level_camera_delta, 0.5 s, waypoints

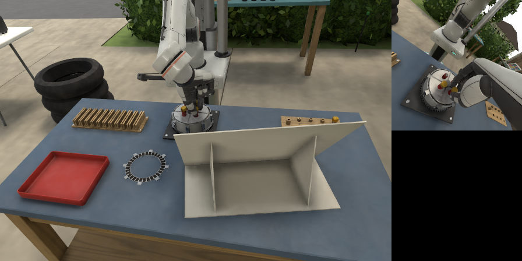R -38 535 773, 10 99 5, 28 -8 96, 10, tips 21 51 177, 34 83 177, 9 81 177, -14 61 79, -31 59 72. Base. Camera 636, -4 64 77, 100 7 0

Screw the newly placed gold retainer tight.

R498499501499537499490t503512496i499493498m500497498r500500500l501500500 B500500500
